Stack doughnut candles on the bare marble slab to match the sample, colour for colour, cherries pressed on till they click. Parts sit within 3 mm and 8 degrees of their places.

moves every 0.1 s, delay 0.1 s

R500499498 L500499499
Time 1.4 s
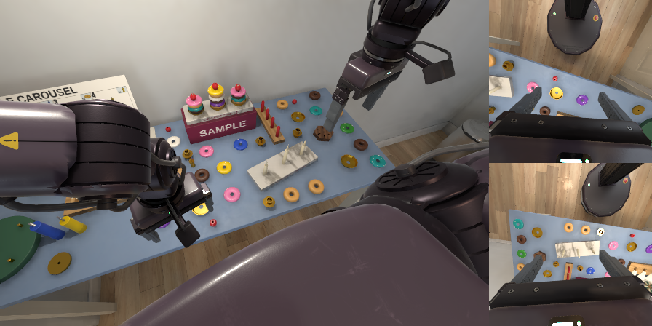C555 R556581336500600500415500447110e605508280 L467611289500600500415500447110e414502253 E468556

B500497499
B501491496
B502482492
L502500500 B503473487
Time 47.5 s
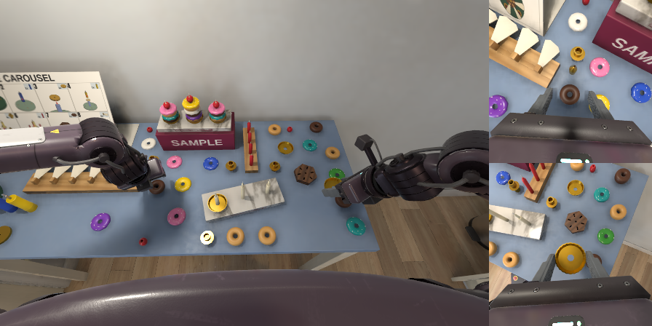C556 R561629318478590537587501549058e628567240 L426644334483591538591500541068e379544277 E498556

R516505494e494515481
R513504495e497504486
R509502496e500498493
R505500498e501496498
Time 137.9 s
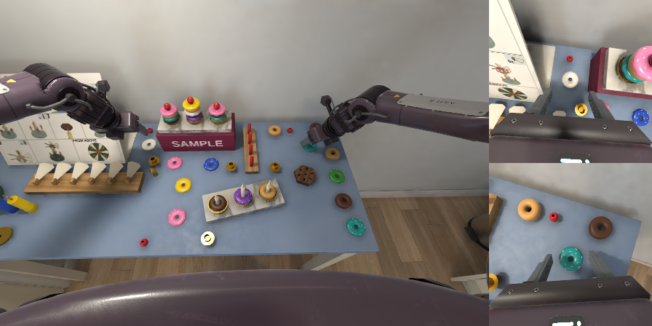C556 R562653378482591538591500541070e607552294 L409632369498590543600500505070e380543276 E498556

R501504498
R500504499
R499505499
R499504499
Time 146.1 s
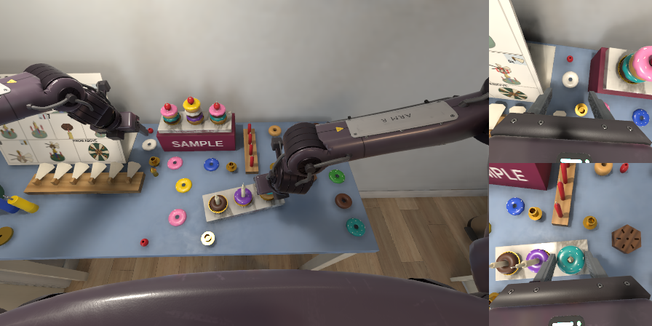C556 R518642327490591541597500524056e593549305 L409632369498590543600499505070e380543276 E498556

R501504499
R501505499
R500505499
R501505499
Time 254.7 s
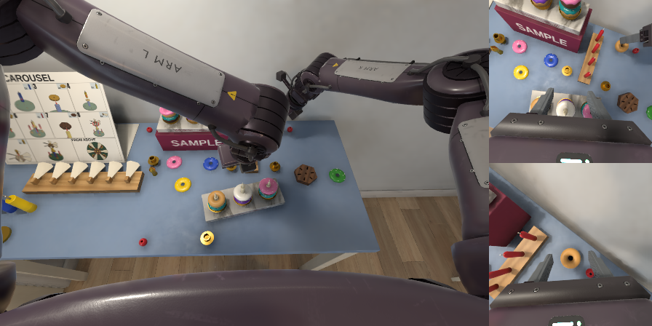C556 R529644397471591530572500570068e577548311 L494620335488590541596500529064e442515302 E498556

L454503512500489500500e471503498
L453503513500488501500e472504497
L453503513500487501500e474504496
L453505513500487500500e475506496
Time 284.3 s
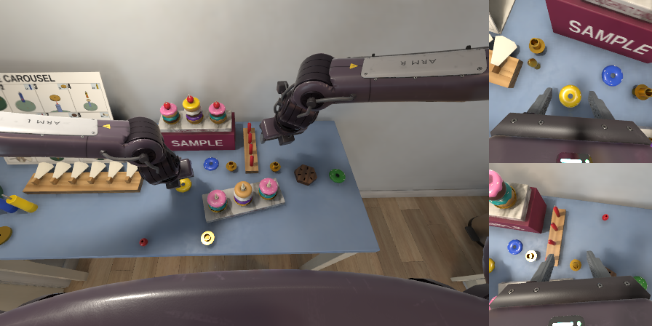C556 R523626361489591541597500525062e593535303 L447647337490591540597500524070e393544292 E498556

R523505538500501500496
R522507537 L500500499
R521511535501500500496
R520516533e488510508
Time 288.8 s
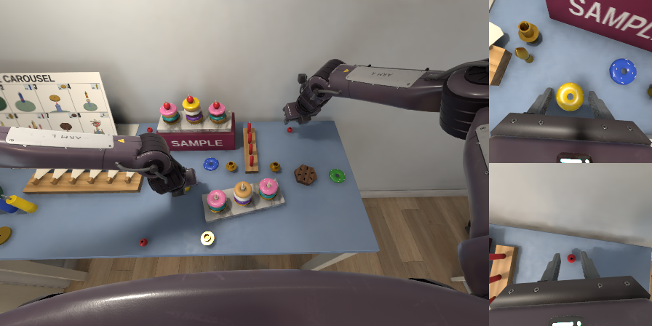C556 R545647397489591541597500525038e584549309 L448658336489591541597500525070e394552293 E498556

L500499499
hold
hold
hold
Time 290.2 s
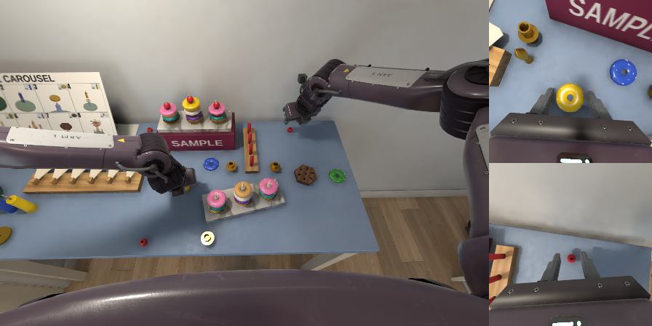C556 R545647397489591541597500525038e584549309 L447658337489591541597500525065e394552293 E498556

L500499499500500500497
hold
L500499500500500500497
hold
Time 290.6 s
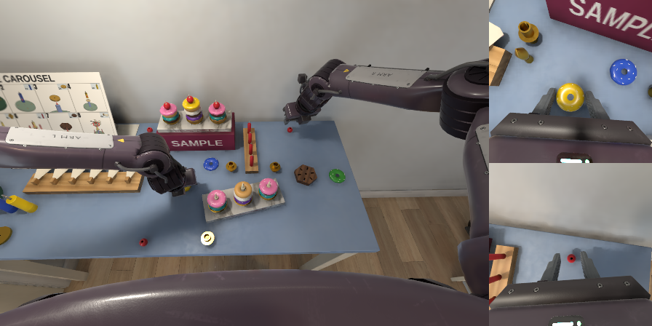C556 R545647397489591541597500525038e584549309 L447658337489591541597500525059e394552293 E498556

L501500499500500500497
hold
L500500498500500500497
hold
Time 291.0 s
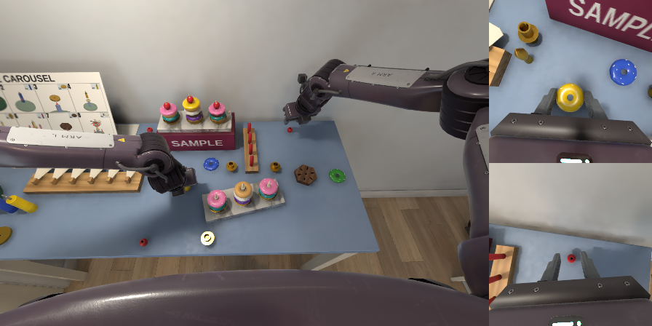C556 R545647397489591541597500525038e584549309 L448658337489591541597501525054e394552293 E498556

L500499499
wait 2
L500497499
L500493499
L500488499
L500483499
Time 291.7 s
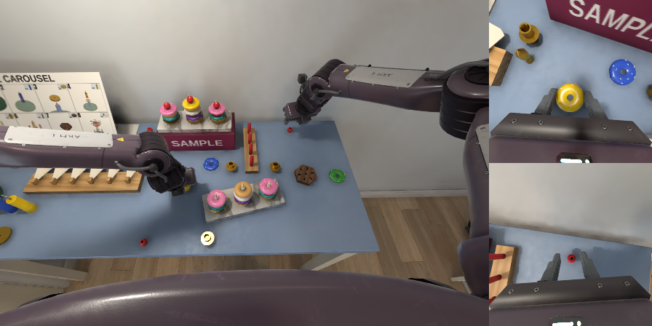C556 R545647397489591541597500525038e584549309 L448657337489591541597501525054e394551293 E498556

L502477499
L504472498
L511467496
L517465494e511482508
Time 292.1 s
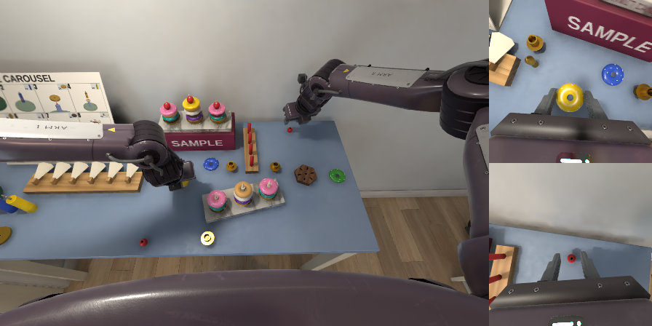C556 R545647397490591541597500525038e584549309 L448647336489591541597500525054e393547292 E498556

L526468492
L533473491500500500500e529480519
L538477489e538475520
L540479489e545468518
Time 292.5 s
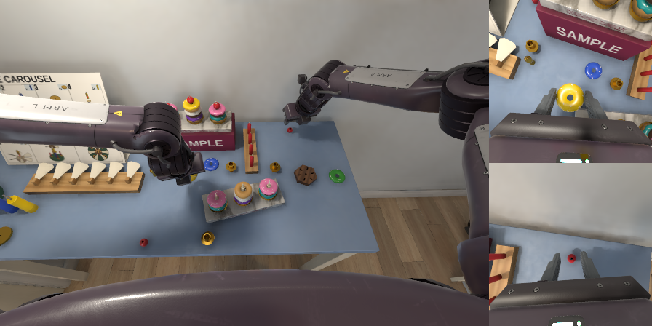C556 R545647397490591541597500525038e584549309 L459634334490591541597500525054e401540297 E498556

L540480488e549464514
L541481489e549466509
L540486489e547475506
L538491489501501500500e546481503
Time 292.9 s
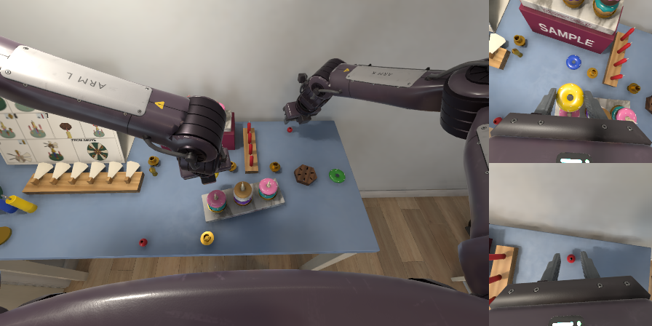C556 R545646397489591541597500525038e584549309 L477625329489591541597500525054e421524303 E498556

L535497490e542486501
L530501490500500499500e534496501
L523503492e524503503
L516505493
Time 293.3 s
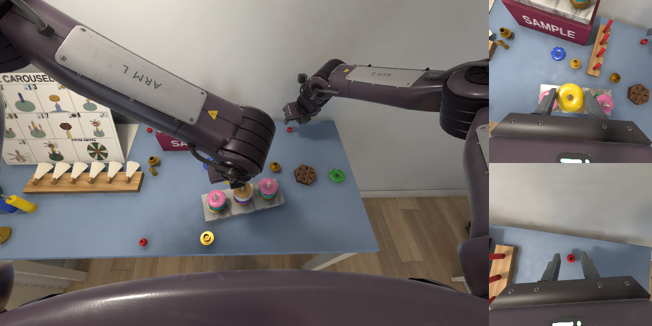C556 R545647397489591541597500525038e583549309 L492623325489590542597500525054e440518304 E498556

L510504495
L505502496
L502500497
hold
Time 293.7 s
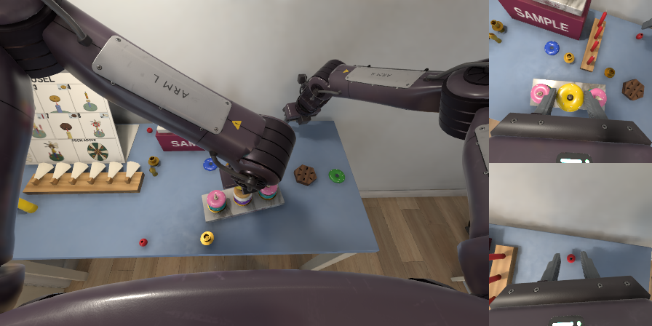C556 R545647397489591541597500525038e583549309 L497625323490590541597500525054e446520304 E498556

hold
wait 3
L498500499
hold
hold
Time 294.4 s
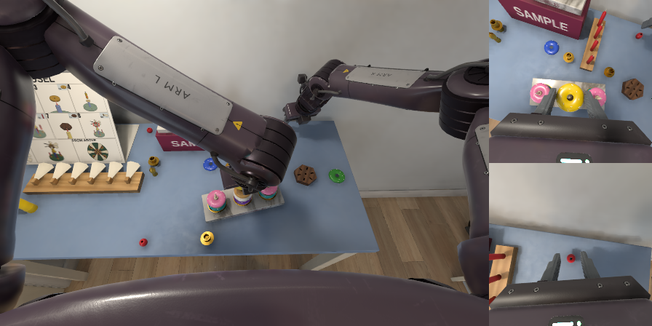C556 R545647397489591541597500525038e583549309 L498625323490590541597499525054e446520305 E498556

L499499499
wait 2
L499501499
L499503498
L499507497
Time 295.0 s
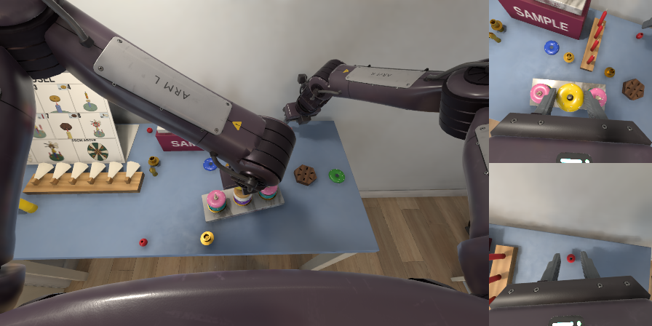C556 R545647397489591541597500525038e583549309 L497626323490590541597499525054e446520305 E498556

L499510498
L500513499
L500513499
L499511498
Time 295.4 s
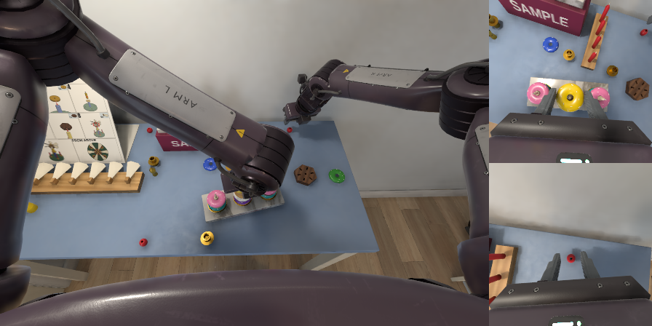C556 R545647397489591541597500525038e583549309 L498631322490590541597500525054e448523306 E498556

L499508499
hold
hold
L499499498
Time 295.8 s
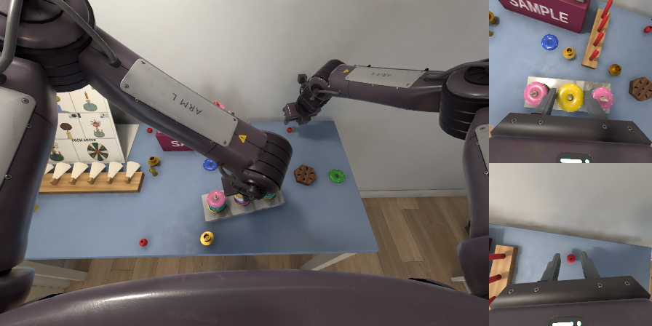C556 R545647397489591541597500525038e583549309 L498634323490590541597499525054e449526306 E498556

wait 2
L499500499
hold
L499501499
hold
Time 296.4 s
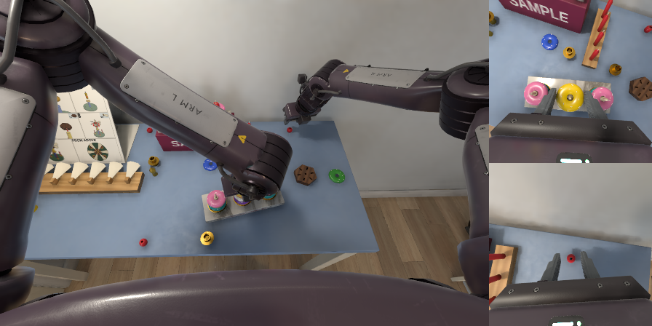C556 R545647397489591541597500525038e583549309 L498634322490590541597499525054e449526307 E498556

L498501499
hold
L499501498
L499502498
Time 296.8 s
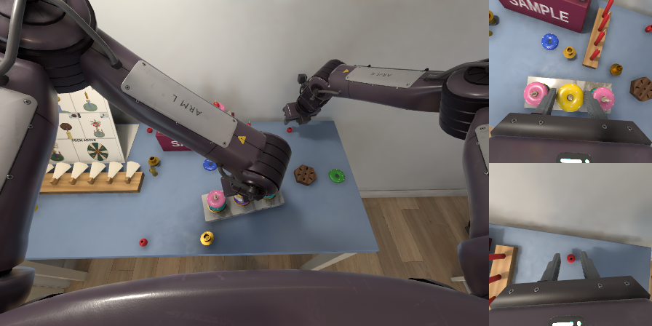C556 R545647397489591541597500525038e583549309 L497635322490590541597499525054e449526307 E498556

L499502499
L499502499
hold
hold
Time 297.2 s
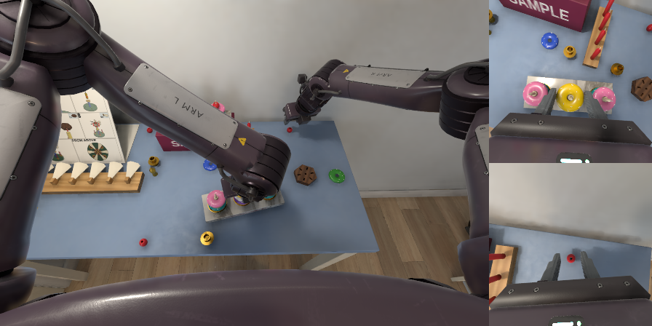C556 R545647397489591541597500525038e583549309 L497636322490590541597499525054e449527307 E498556

L499501499
hold
L499501499
L498501499
L498501499
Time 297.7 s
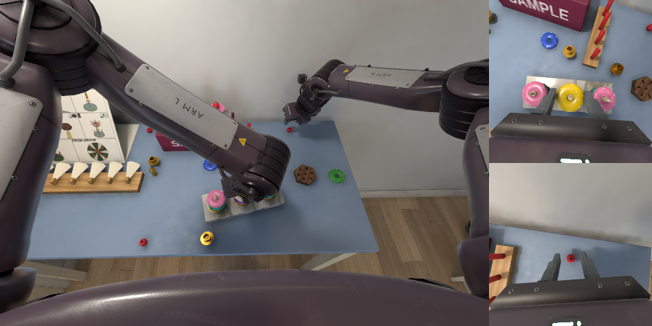C556 R545647397489591541597500525038e583549309 L497636322490590542597499525054e449527307 E498556

hold
hold
hold
L498499499500500500510
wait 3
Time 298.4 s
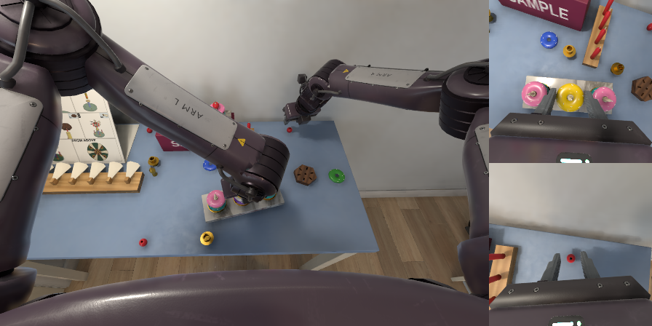C556 R545647397489591541597500525038e583549309 L497637322490591541597499524054e449527307 E498556

hold
hold
L500498499
L501496498
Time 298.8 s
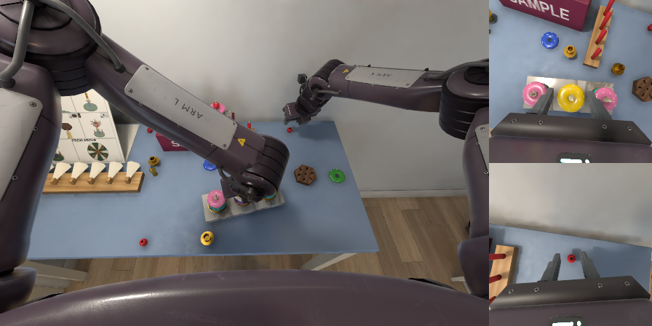C556 R545647397489591541597500525038e584549309 L497637322490590541597499525064e449527307 E498556

L500492498
L499486498
L498480498
L497475498e493483494
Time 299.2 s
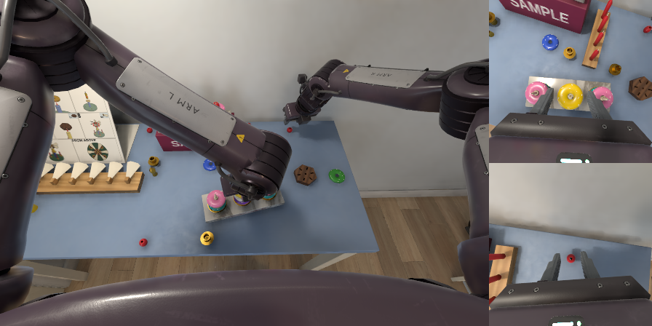C556 R545647397489591541597500525038e583549309 L497632322490590541597499524064e448525306 E498556

L490476496e487483493
L478481493
L467491491
L460501490
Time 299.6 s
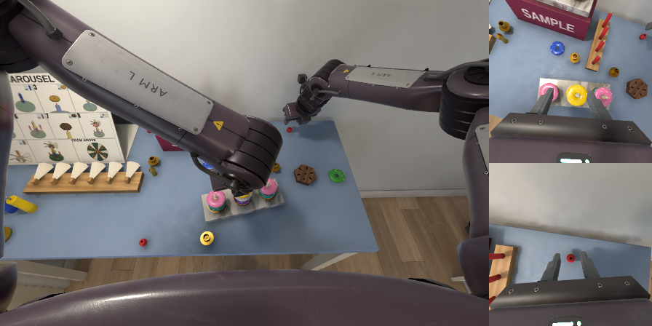C556 R545647397489591541597500525038e583549309 L491623320490590542597499524064e441518304 E498556

L459508489500503500500
L461510489500507501500
L462511488500511501500e456503489
L462512486500514500500e444512484
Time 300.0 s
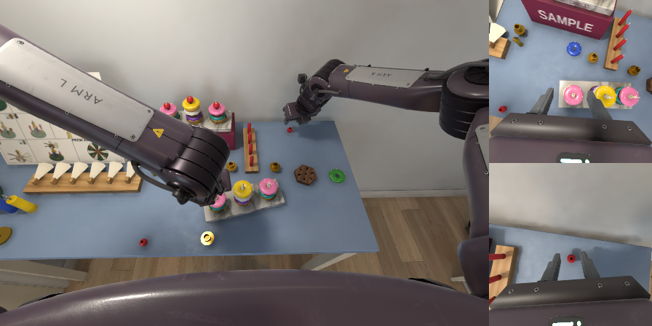C556 R545647397489591541597500525038e584549309 L474627316493590542599500517064e425518301 E498556

L464513484500516500497e429530477
L465514484499516500500e423539466
L472512486500514500500e436533461
L485507491500509500497e460526470
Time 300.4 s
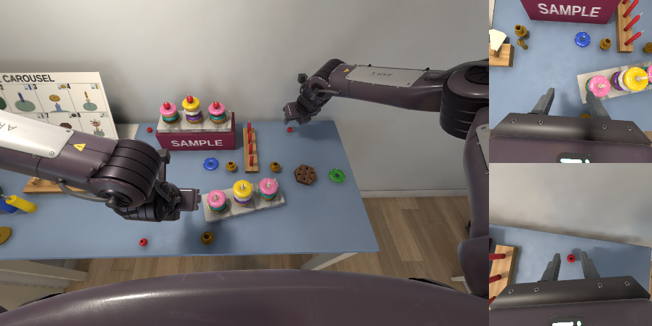C556 R545647397489591541597500525038e584549309 L458633310503591542600500494061e397529291 E498556

L495503495500504500500e477524481
L497502497500502500497e483523485
L500502496500503500500e484528485
L503502495500504499497e484536483
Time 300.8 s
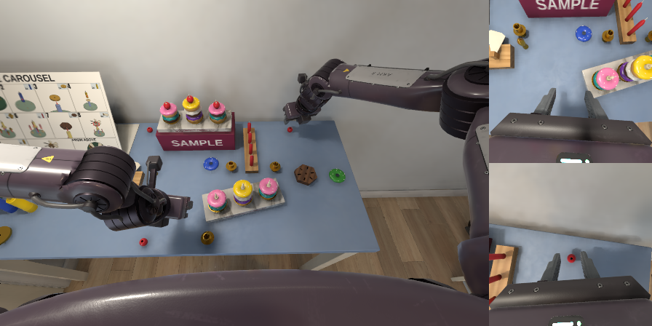C556 R545646398489591541597500525038e584549309 L455634308506591542599500487055e383539281 E498556

L498502496e484538478
L491502497500501501497e485535475
L495502497500502500500e489535474
L500502497501503499497e492534475
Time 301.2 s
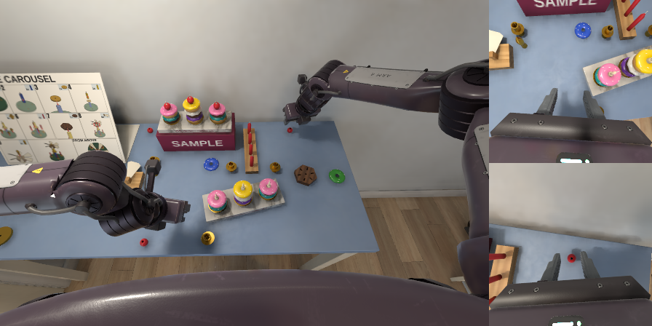C556 R545647397490591541597500525038e584549309 L454636307508591541599499483049e377555272 E498556

L497502497501503500500e494531474
L492502496500502501497e496528473
L495502496500502500500e498526476
L498502496500502500497e501524478
